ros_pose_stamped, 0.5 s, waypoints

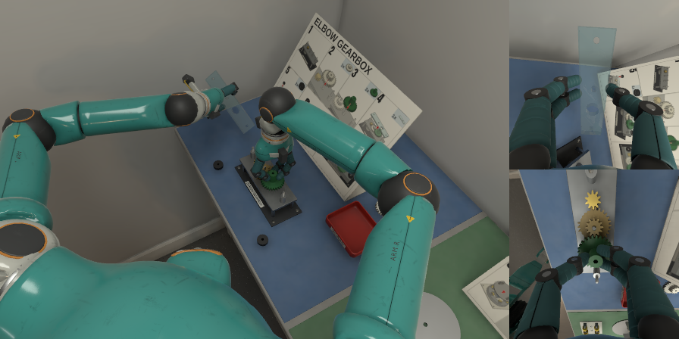R 497 11 104, 0 2 -100, 76 -65 -1, 9, tips 0 -14 145, 12 12 147, -12 13 146. L 663 204 141, 82 -5 -58, 42 -63 65, 34, tips 0 25 145, 12 -26 146, -12 -26 146. Base. Camera -32 -160 895, 54 22 -81, 37 -93 -1
right_pose: {position: {x: 0.4968, y: 0.0110, z: 0.1038}, orientation: {x: -0.909, y: -0.417, z: -0.002, w: 0.008}}
right_gripper: {position: 0.0093}
right_thumb: {thumb_x: 0.0000, thumb_y: -0.0138, thumb_z: 0.1450}
right_index: {index_x: 0.0115, index_y: 0.0118, index_z: 0.1467}
right_middle: {middle_x: -0.0115, middle_y: 0.0134, middle_z: 0.1462}
left_pose: {position: {x: 0.6627, y: 0.2043, z: 0.1406}, orientation: {x: 0.807, y: 0.370, z: 0.407, w: 0.215}}
left_gripper: {position: 0.0341}
left_thumb: {thumb_x: 0.0000, thumb_y: 0.0254, thumb_z: 0.1448}
left_index: {index_x: 0.0115, index_y: -0.0258, index_z: 0.1461}
left_middle: {middle_x: -0.0115, middle_y: -0.0258, middle_z: 0.1462}
base: {forward: 0.0000, left: 0.0000, turn_left: 0.000}

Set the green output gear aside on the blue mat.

right_pose: {position: {x: 0.4938, y: 0.0086, z: 0.1456}, orientation: {x: -0.909, y: -0.417, z: -0.002, w: 0.008}}
right_gripper: {position: 0.0000}
right_thumb: {thumb_x: 0.0000, thumb_y: -0.0018, thumb_z: 0.1401}
right_index: {index_x: 0.0115, index_y: 0.0020, index_z: 0.1430}
right_middle: {middle_x: -0.0115, middle_y: 0.0044, middle_z: 0.1434}
left_pose: {position: {x: 0.6625, y: 0.2044, z: 0.1409}, orientation: {x: 0.807, y: 0.370, z: 0.407, w: 0.215}}
left_gripper: {position: 0.0192}
left_thumb: {thumb_x: 0.0000, thumb_y: 0.0044, thumb_z: 0.1369}
left_index: {index_x: 0.0115, index_y: -0.0094, index_z: 0.1411}
left_middle: {middle_x: -0.0115, middle_y: -0.0094, middle_z: 0.1411}
